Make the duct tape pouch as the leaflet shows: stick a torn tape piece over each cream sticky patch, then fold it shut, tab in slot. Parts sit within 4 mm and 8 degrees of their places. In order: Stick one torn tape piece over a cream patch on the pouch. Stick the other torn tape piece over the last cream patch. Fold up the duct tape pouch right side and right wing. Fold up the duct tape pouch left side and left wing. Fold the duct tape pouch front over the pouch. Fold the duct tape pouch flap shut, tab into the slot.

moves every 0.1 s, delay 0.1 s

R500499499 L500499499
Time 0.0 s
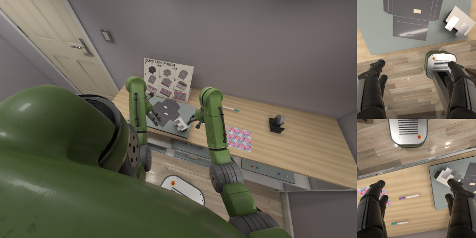C558 R534657338500600501413499550126t518426647i518574647m482574647r482426647e543622266 L452658354501600500588500452126t518574647i518426647m482426647r482574647e462614280

hold
Re500499501 Le500508502
Re500498500 L501499498e500513504
R501500498
hold
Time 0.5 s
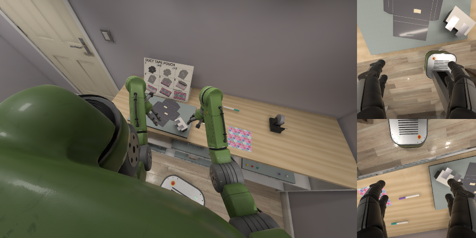C558 R534656338500600500413499550126t518426647i518574647m482574647r482426647e543620266 L452657354501600500588500452126t518574647i518426647m482426647r482574647e462617281

hold
hold
B500502501
B499507503
B498516505
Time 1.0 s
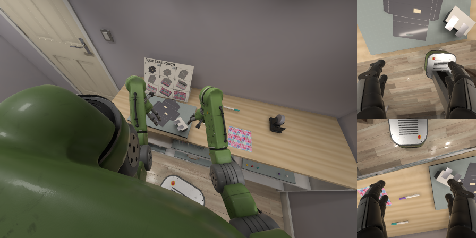C558 R534656338499600501413499550126t518426647i518574647m482574647r482426647e542621267 L451657355500600500588500452126t518574647i518426647m482426647r482574647e461617282

B497525508
B495533511
B494540514
B493546516
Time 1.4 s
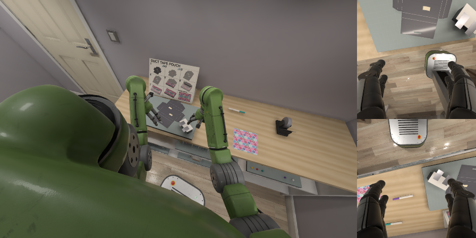C558 R533656338499600501413499550126t518426647i518574647m482574647r482426647e539621268 L451657354500600500588500452126t518574647i518426647m482426647r482574647e458617282

B493551517
B492554519
B492556520
B492557519
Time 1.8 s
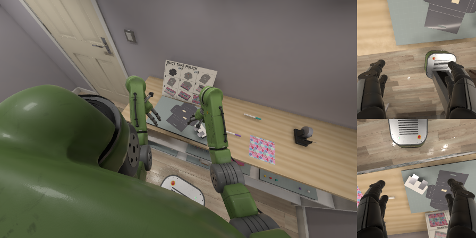C558 R534656338499600501413499550126t518426647i518574647m482574647r482426647e543621266 L451657354500600500588500452126t518574647i518426647m482426647r482574647e462617281

B492557519
B492554519
R500499498 B492550517
B493545515
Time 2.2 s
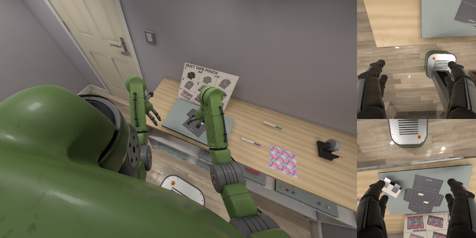C558 R534656338500600500413500550126t518426647i518574647m482574647r482426647e541621267 L452657354501600500588499452126t518574647i518426647m482426647r482574647e460617281

B495539514
B496532512
B497524508
B498515505
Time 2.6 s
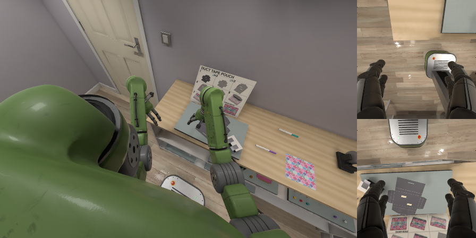C558 R535656338500600500413500550126t518426647i518574647m482574647r482426647e544621266 L453657354501600500588499452126t518574647i518426647m482426647r482574647e462617281

hold
hold
hold
hold
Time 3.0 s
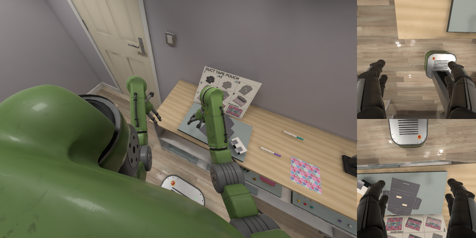C558 R535656338500600500413499550126t518426647i518574647m482574647r482426647e544621266 L452657354501600500588500452126t518574647i518426647m482426647r482574647e463616281

hold
hold
hold
hold
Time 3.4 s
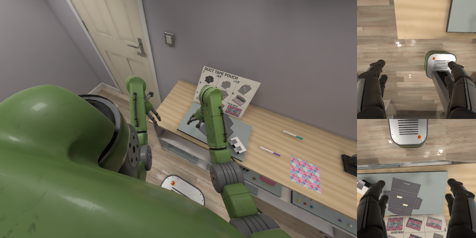C558 R534656338500600500413499550126t518426647i518574647m482574647r482426647e543621266 L452657354501600500588500452126t518574647i518426647m482426647r482574647e462617281

hold
hold
R505497496500498498500t500505500i500495500m500495500r500505500
R509495493500496495500t500510500i500490500m500490500r500510500
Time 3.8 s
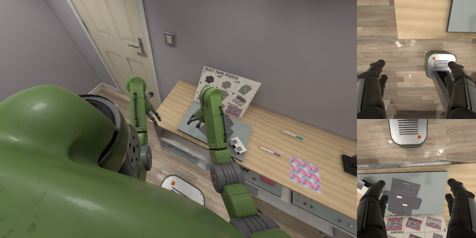C558 R534656338500600500413499550126t518426647i518574647m482574647r482426647e543621266 L452657354501600500588500452126t518574647i518426647m482426647r482574647e462617281

R516492487499492490500t500512500i500489500m500489500r500511500
R524488482499489486500t500510500i500489500m500489500r500511500
R531484477499486482500t500507500i500489500m500489500r500511500
R537482474498483479500t500505500i500489500m500489500r500511500
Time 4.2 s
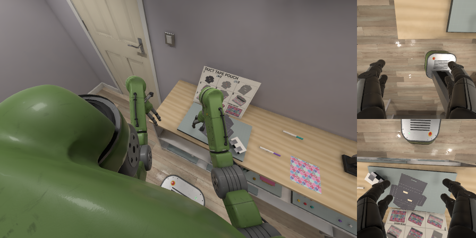C558 R541653334513599501409512540107t518439647i518562647m482562647r482438647e543617261 L452657354501600500588500452126t518574647i518426647m482426647r482574647e462617281

R540482473498482477500t500505500i500489500m500489500r500511500
R539482473498483477500t500506500i500489500m500489500r500511500
R539482473498483477500t500507500i500489500m500489500r500511500
R539482473498482477500t500508500i500489500m500489500r500511500e507500459 Le500501500
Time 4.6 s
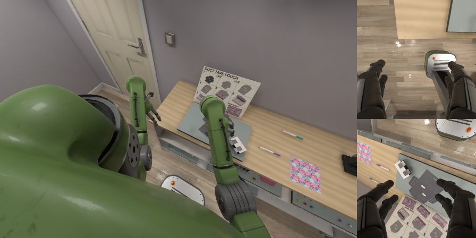C558 R560643322546588508412545512084t518447647i518547647m482547647r482453647e545616243 L452657355501600500588500452126t518574647i518426647m482426647r482574647e462617282

R539482473498482477500t500509500i500496500m500496500r500504500e509504456
R538483473498483477500t500509500i500496500m500496500r500504500e509509455
R535486475498485479500t500509500
R530487479499488483500t500504499i500487498m500487498r500513498
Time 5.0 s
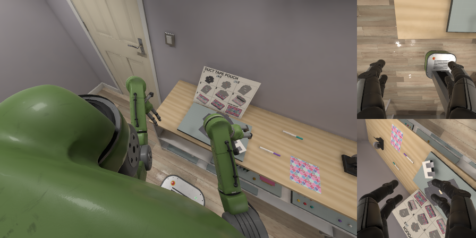C558 R575636312567572519428569491068t518456647i518540647m482540647r482460647e548618228 L452657355501600500588500452126t518574647i518426647m482426647r482574647e462617282

R522491485499491488500t500501500i500499500m500499500r500501500
R513495490499495492500t500501500i500501500m500501500r500499500
R506498495500498495500
hold
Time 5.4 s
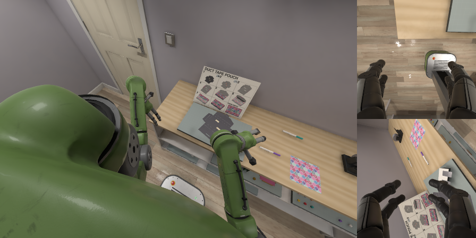C558 R585632306575560529444580481059t518460647i518535647m482535647r482465647e550620216 L452657355501600500588500452126t518574647i518426647m482426647r482574647e462617282

R500500499
hold
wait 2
R500499498
hold
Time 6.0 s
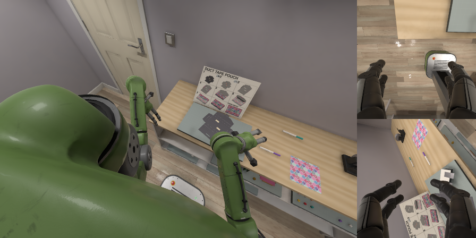C558 R586632306576558529445582481060t518461647i518537647m482537647r482462647e551620215 L452657355500600500588500452126t518574647i518426647m482426647r482574647e462617282

R500499498
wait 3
L501500500
L503500501501501499500
L507501502501502498500
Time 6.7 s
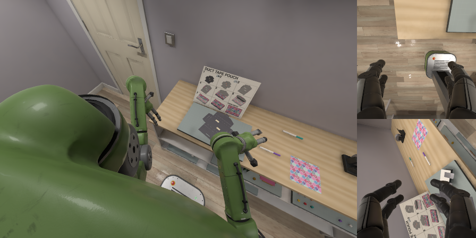C558 R586632305576558529445582481060t518461647i518537647m482537647r482462647e551620215 L452657355501600501587499451126t518574647i518426647m482426647r482574647e462617282

L511502504502502498500e501500501
Re500503501 L515504506502503497500e501498500
L519504508503504496500
L523505509504505495500
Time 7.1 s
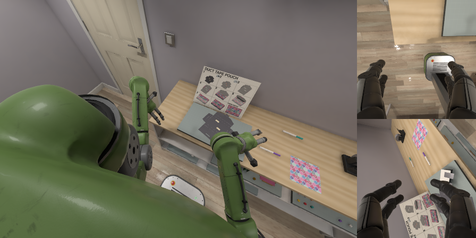C558 R586632305576558529445581481060t518461647i518537647m482537647r482462647e551621215 L459659358506600503585497447126t518574647i518426647m482426647r482574647e462617283

L527505511505506495500
L531505512506507494500e502503501
L534505513507508493500e503501500
L537506514508508493500e503503500
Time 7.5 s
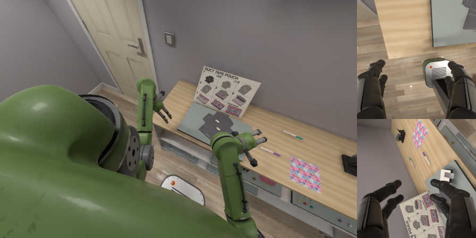C558 R586632305576558529445582481060t518461647i518537647m482537647r482462647e551621215 L471661363513599509580495440126t518574647i518426647m482426647r482574647e463619283

L540506515509509492500e503504499
L544504516511510492500e504504500
Re500500500 L548503516512511492500e504506501
Re500498500 L551502516513511492500e505507501
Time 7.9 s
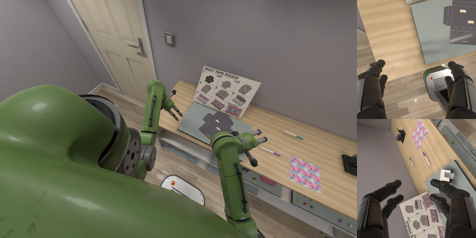C558 R586631305576558529445582481060t518461647i518537647m482537647r482462647e550620215 L493663372527594521568497427126t518574647i518426647m482426647r482574647e465620284

L553501516515512492500
L555499515517513492500e505506499
Re500498499 L557496513518513491500e505505499
L560494511520513491500
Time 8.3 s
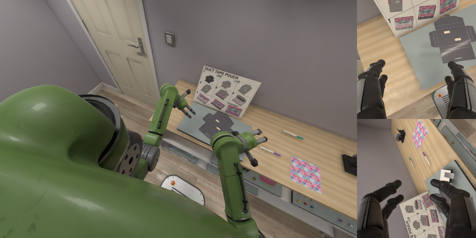C558 R586631305576558529445582481060t518461647i518537647m482537647r482462647e550619214 L518663380543583535553508416126t518574647i518426647m482426647r482574647e468622285

L561492508521513492500
L562488506523514492500e507505499
L563485502525514492500e507504498
L562483497526512492500
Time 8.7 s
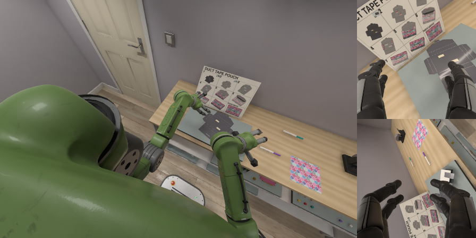C558 R586631305576558529445582481060t518461647i518537647m482537647r482462647e550619214 L546658384559564549537532413126t518574647i518426647m482426647r482574647e471625286

L561479492525511490500
L558474488524509488500e508505497
Re500504501 L552472487521506485500e504500497
L543470487516502480500
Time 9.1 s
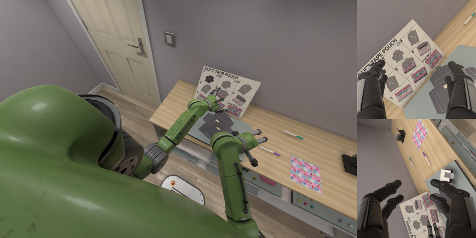C558 R586631305576558529445581481060t518461647i518537647m482537647r482462647e550620215 L572646381574534558534555424126t518574647i518426647m482426647r482574647e475627285

L532468490510498474500
L519468495503494468500
L504470503495491463500
L489473512488489458500
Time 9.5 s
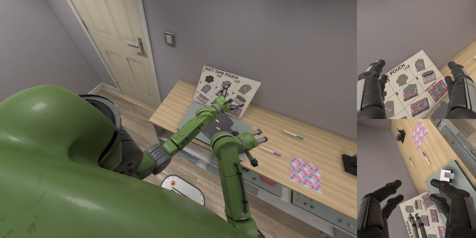C558 R586631305576558529445581481060t518461647i518537647m482537647r482462647e550620215 L582633379577501564557542430126t518574647i518426647m482426647r482574647e477629285

L474478521483488453500
L460485527481486450500
L449494530481485448500
L440505529481483448500e504502504
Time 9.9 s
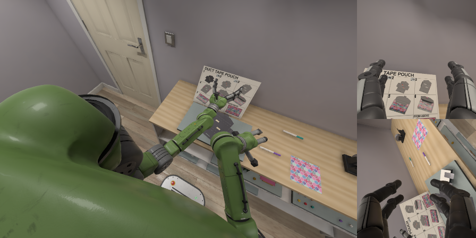C558 R586631305576558529445581481060t518461647i518537647m482537647r482462647e550620215 L565625391548471583575465444126t518574647i518426647m482426647r482574647e479633286

L434515526483482448500
L430524521486480449500
R499500499 L428532515488478450500
L429538508489476451500
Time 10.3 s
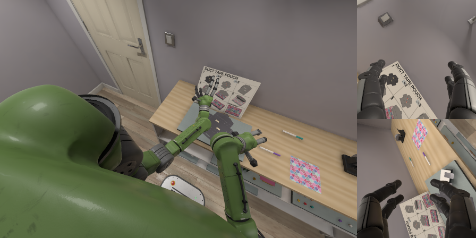C558 R586632305576558529445581481060t518461647i518537647m482537647r482462647e550621215 L539634400506471595543415471126t518574647i518426647m482426647r482574647e480635287

L434543501491474453500
L442545495492471454500
L456545491490469456500
L479541489485469457500
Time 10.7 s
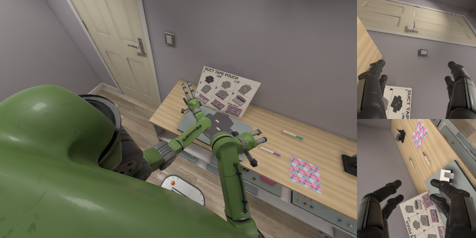C558 R586632305576558529445582481060t518461647i518537647m482537647r482462647e550621215 L512653400457497590483402489126t518574647i518426647m482426647r482574647e483635290

L507531490481473460500
L533516491477480464500e534469529
Re500503501 L551502491475489469500e533465528
L561490489476496472500
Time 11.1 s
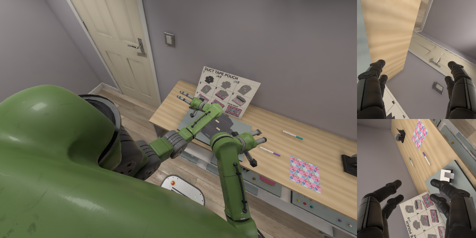C558 R586633305576558529445582481060t518461647i518537647m482537647r482462647e550622214 L521667394444555562431427503126t518574647i518426647m482426647r482574647e498624302

L565480487476501474500
L566473484476506477500
L563470481477509480500
L557471478479511483500
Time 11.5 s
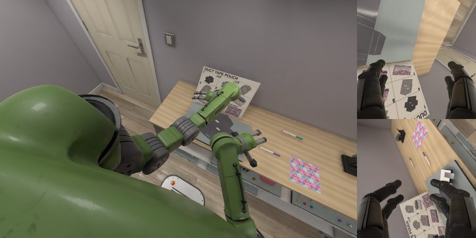C558 R585632305576558529445582481060t518461647i518537647m482537647r482462647e550622215 L547660388468585543414455525126t518574647i518426647m482426647r482574647e506613309

L549473478481513486500
L540478478483514489500
L531483479485513492500
L524488481486512494500
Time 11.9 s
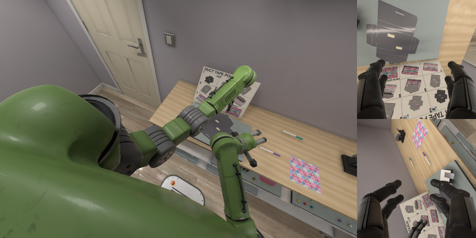C558 R585632305576558529445581481060t518461647i518537647m482537647r482462647e550622214 L570649376491598519417482553126t518574647i518426647m482426647r482574647e515599314

L518491484488512496500
L513493486491511497500
L510495487492509497500
L507496489493507498500
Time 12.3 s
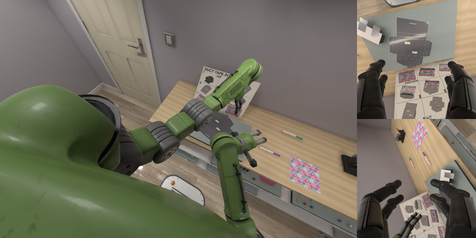C558 R585632305576558529445581481060t518461647i518537647m482537647r482462647e550622214 L577646368498600505426495567126t518574647i518426647m482426647r482574647e518594316

L505497492495505499500
L503498495497504499500
L501498497
hold
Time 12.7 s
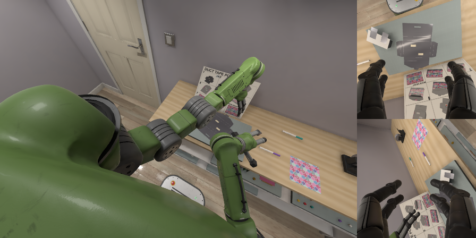C558 R585632305576558529445581481060t518461647i518537647m482537647r482462647e550622214 L579645366499600500430499572126t518574647i518426647m482426647r482574647e519592317

hold
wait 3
L498499498
L497498498
hold
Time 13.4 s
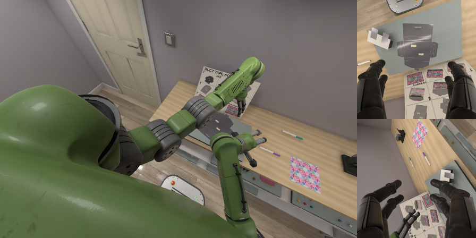C558 R585632305576558529445581481060t518461647i518537647m482537647r482462647e550622214 L579645365499600500430499572126t518574647i518426647m482426647r482574647e519592317

Le501493502
hold
hold
R499502499e499502501 L499502499e501500502
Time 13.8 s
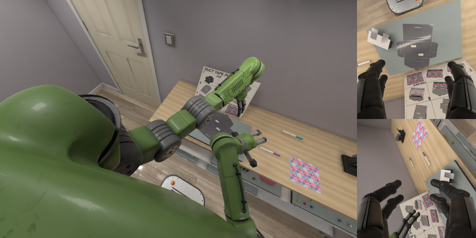C558 R585632305576558529445581481060t518461647i518537647m482537647r482462647e550622214 L579645366499600500430499572126t518574647i518426647m482426647r482574647e518591317

R499507499e499507501 L499507499e501505502
R499513500e499512501 L499513499e501511502
R499518500e500515500 L499517500e500515501
R499517499e500515500 L499517500e500515501
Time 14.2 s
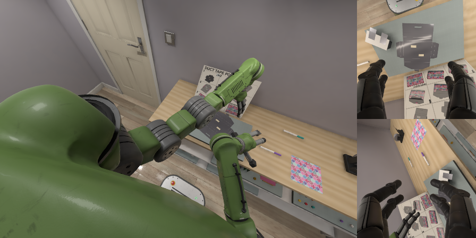C558 R585634305576558529445581481060t518461647i518537647m482537647r482462647e550622214 L579647366499600500430499572126t518574647i518426647m482426647r482574647e518591317

R499514499e500514500 L499514499e501515502
R499514499e500515501 L499514499e500515501
R499515499e500516501 L498515499e500515501
R499513499e500515501 L498514499e500514501
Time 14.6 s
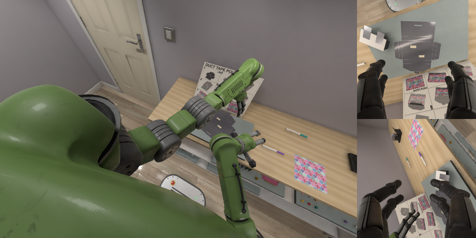C558 R585634305576558529445581481060t518461647i518537647m482537647r482462647e550622214 L579647366499600500430499572126t518574647i518426647m482426647r482574647e518592317

R499512499e500514501 L499512499e501513501
R499514500e500514501 L499514499e501514501
R499515500e500515501 L499514499e501514501
R498514499e500515501 L499513499e501513501
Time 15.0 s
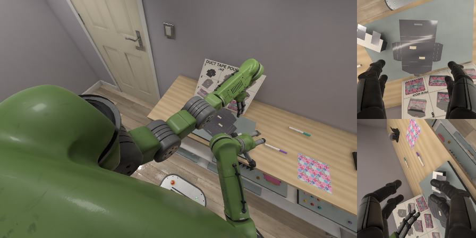C558 R586634305576558529445581481060t518461647i518537647m482537647r482462647e550622214 L579647366499600500430499572126t518574647i518426647m482426647r482574647e518592317

R498513499e500514501 L499513499e501514502
R499513499e500514501 L499513499e500514501
R499513499e500515501 L498513499e501514502
R499513499e500515501 L498514499e501514502
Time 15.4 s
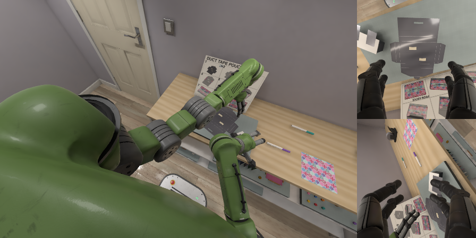C558 R585634305576558529445581481060t518461647i518537647m482537647r482462647e550621214 L579647366499600500430499572126t518574647i518426647m482426647r482574647e518591317

R499513500e500515501 L499514500e501514502
R499514500e500515501 L499513500e501513502
R499514499e499515501 L499513499e501513501
R499514499e500514500 L499514499e500514501
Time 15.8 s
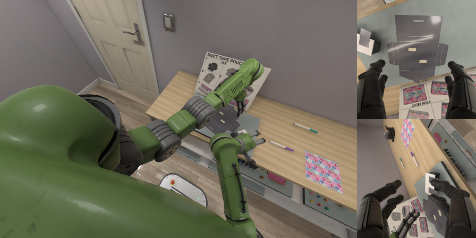C558 R585634305576558529445581481060t518461647i518537647m482537647r482462647e550622214 L579647366499600500430499572126t518574647i518426647m482426647r482574647e518592317

R499514500e500514501 L499514499e500514501
R499513500e500514501 L499512499e501513502
R499513499e500514501 L498513499e501514501
R499512499e499515501 L499513499e501513501
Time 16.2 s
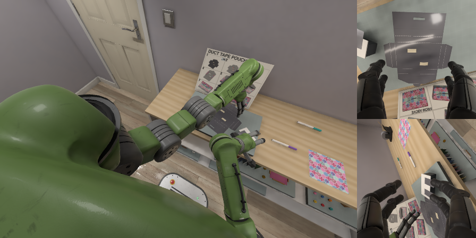C558 R585634305576558529445581481060t518461647i518537647m482537647r482462647e550621214 L579647366499600500430499572126t518574647i518426647m482426647r482574647e518591317

R499513499e500515501 L499514499e501513502
R499513499e500514501 L499512499e501513502
R499513499e499514501 L499512499e501513502
R499514500e500514501 L499513499e501514502
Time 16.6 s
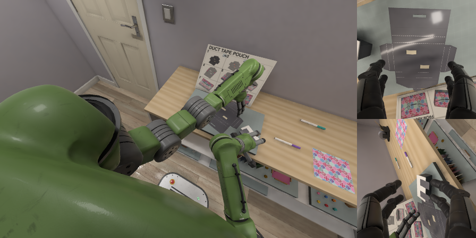C558 R585634305576558529445581481060t518461647i518537647m482537647r482462647e550622214 L579647366499600500430499572126t518574647i518426647m482426647r482574647e518592317

R499514500e500514501 L499514499e501514502
R499511499e499514502 L498512500e501512502
R499506499e499512502 L498507500e501510502
hold
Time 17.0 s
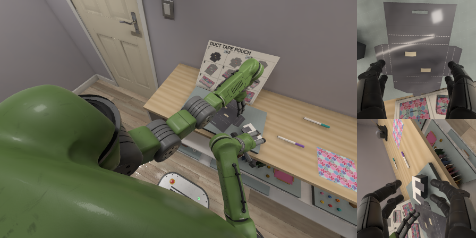C558 R585633305576558529445581481060t518461647i518537647m482537647r482462647e550622214 L579646366499600500430499572126t518574647i518426647m482426647r482574647e518591317

L499499499
hold
hold
hold
L499503499
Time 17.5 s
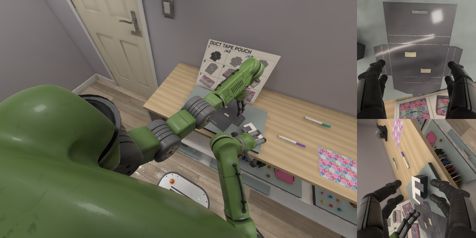C558 R585633305576558529445581481060t518461647i518537647m482537647r482462647e550622215 L579646366499600500430499572126t518574647i518426647m482426647r482574647e518592317

L497507499
L496513499
L495516500
L495517499499500500500
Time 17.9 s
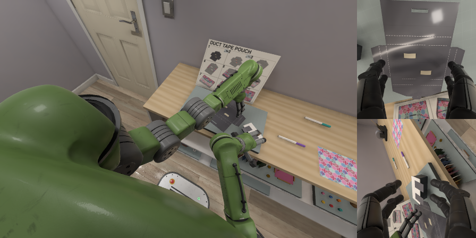C558 R585633305576558529445581481060t518461647i518537647m482537647r482462647e550622215 L578650366499600500430499572126t518574647i518426647m482426647r482574647e517595317

L497514499
L498509499
L499506500
L499504500
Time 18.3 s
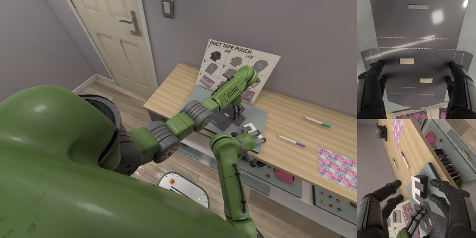C558 R585633305576558529445581481060t518461647i518537647m482537647r482462647e550622214 L577655365499600499430500572126t518574647i518426647m482426647r482574647e517597316

R500500500 L499505499500501500500
L497505499500502500500
L495505499500504500500
L492505498500507500500
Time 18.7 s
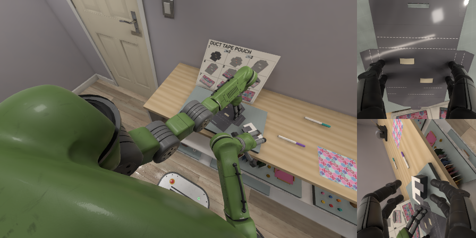C558 R586633305576558529445581481060t518461647i518537647m482537647r482462647e550622215 L577656366500600500432500573126t519574646i518425646m482426646r482575646e517598317

L488505497499510501500
L485505496499513501500
L482505496499516500500i500501501
L480505496499518500500i500502501m500501501r500499501
